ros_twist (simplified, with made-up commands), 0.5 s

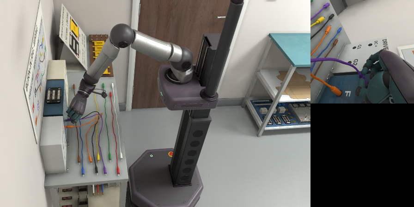R 600 101 130, 58 15 -80, -1 98 18, 2, tips 17 34 106, 19 57 108, 7 45 63, -10 43 57, -22 42 51. Base. Camera 494 1208 1295, -20 -70 -68, -98 17 11

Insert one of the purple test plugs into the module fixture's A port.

twist: {linear: {x: 0.002, y: 0.000, z: 0.000}, angular: {x: 0.00, y: 0.00, z: 0.00}}
gripper: {position: 0.000}
thumb: {thumb_x: 0.000, thumb_y: 0.000, thumb_z: 0.000}
index: {index_x: 0.000, index_y: 0.000, index_z: 0.000}
middle: {middle_x: 0.000, middle_y: 0.000, middle_z: 0.000}
ring: {ring_x: 0.000, ring_y: 0.000, ring_z: 0.000}
little: {little_x: 0.000, little_y: 0.000, little_z: 0.000}
cmd_vel: {linear: {x: 0.000, y: 0.000}, angular: {z: 0.000}}
